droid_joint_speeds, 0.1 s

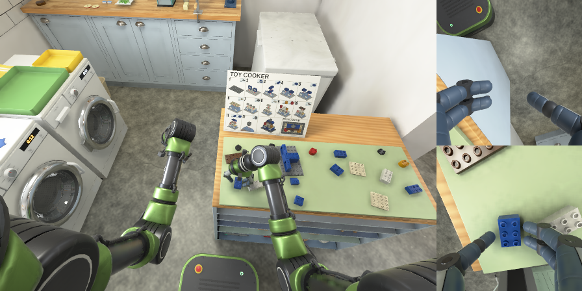R joints -16 2 106 37 -91 117, 460 -46 44, 0 0 -100, -9 -100 0, 40, tips 0 -29 146, 12 28 147, -12 28 146. L joints -7 9 102 -36 -93 -120, 543 226 75, 0 0 -100, 49 87 0, 44, tips 0 31 129, 12 -30 130, -12 -30 131. Torso joints 711. Base. Camera 105 7 826, 56 5 -83, 9 -100 0

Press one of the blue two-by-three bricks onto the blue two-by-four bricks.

[-0.02, 0.00, -0.07, 0.00, 0.07, -0.03, 0.68, 0.000, 0.000, 0.000, 0.000, 0.000, 0.000, 0.000, 0.000, 0.000, 0.00, 0.00, 0.00, 0.00, 0.00, 0.00, 0.65, 0.000, 0.000, 0.000, 0.000, 0.000, 0.000, 0.000, 0.000, 0.000, 0.000, 0.000, 0.000, 0.00]
